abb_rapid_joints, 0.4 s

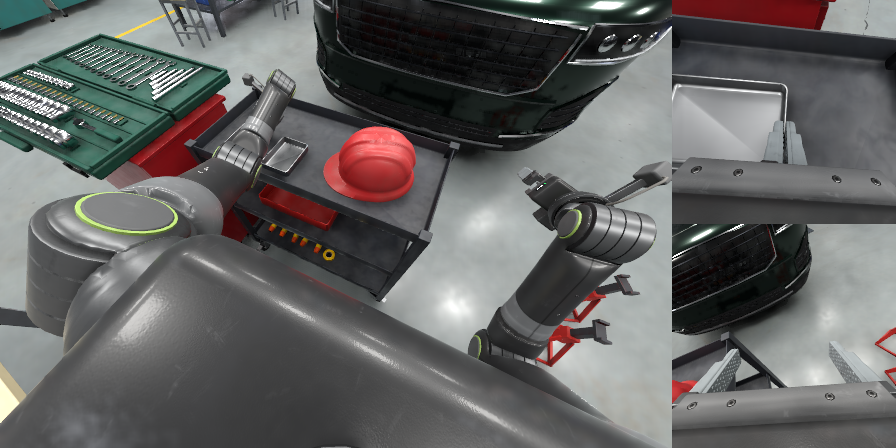R joints 23 6 131 -4 -94 25, 571 -238 936, 86 -7 -51, -22 -95 -23, 110. L joints 45 32 49 -10 -92 77, 629 578 786, -1 60 -80, 100 1 -1, 2. Torso joints 608. Camera 116 31 1303, 45 22 -87, 44 -90 0
T_ROB_R: MoveAbsJ [23.1,5.5,130.5,-3.9,-94.2,24.8], vmax, fine, tool0;
T_ROB_R: g_MoveTo 110.0;
T_ROB_L: MoveAbsJ [45.5,32.4,49.4,-9.9,-91.7,77.4], vmax, fine, tool0;
T_ROB_L: g_MoveTo 2.4;
Set_torso [608.4];

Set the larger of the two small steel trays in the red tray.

T_ROB_R: MoveAbsJ [23.1,5.6,130.6,-3.9,-94.2,24.8], vmax, fine, tool0;
T_ROB_L: MoveAbsJ [46.3,33.5,52.9,-9.3,-95.7,75.7], vmax, fine, tool0;
T_ROB_L: g_MoveTo 0.3;
